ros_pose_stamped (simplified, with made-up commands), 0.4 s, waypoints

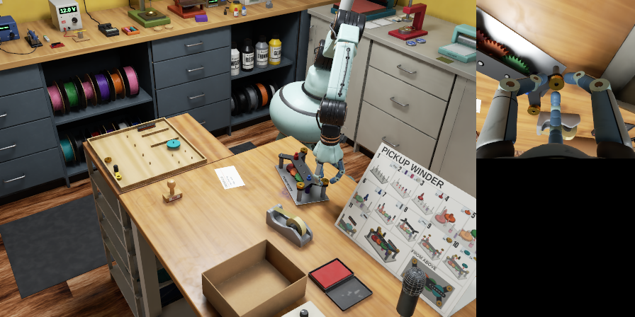R 174 -565 886, 0 2 -100, 74 -67 -1, 32, tips 0 -24 146, 21 12 146, -21 12 147. Base. Camera 532 -1816 1824, -40 73 -56, 87 49 1
pose: {position: {x: 0.1738, y: -0.5654, z: 0.8855}, orientation: {x: -0.915, y: -0.404, z: -0.005, w: 0.007}}
gripper: {position: 0.0321}
thumb: {thumb_x: 0.0000, thumb_y: -0.0237, thumb_z: 0.1463}
index: {index_x: 0.0208, index_y: 0.0118, index_z: 0.1464}
middle: {middle_x: -0.0212, middle_y: 0.0123, middle_z: 0.1466}
base: {forward: 0.0000, left: 0.0000, turn_left: 0.000}

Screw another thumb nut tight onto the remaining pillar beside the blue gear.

pose: {position: {x: 0.1739, y: -0.5654, z: 0.8855}, orientation: {x: -0.699, y: -0.716, z: -0.007, w: 0.007}}
thumb: {thumb_x: 0.0000, thumb_y: -0.0232, thumb_z: 0.1471}
index: {index_x: 0.0203, index_y: 0.0122, index_z: 0.1463}
middle: {middle_x: -0.0218, middle_y: 0.0121, middle_z: 0.1464}
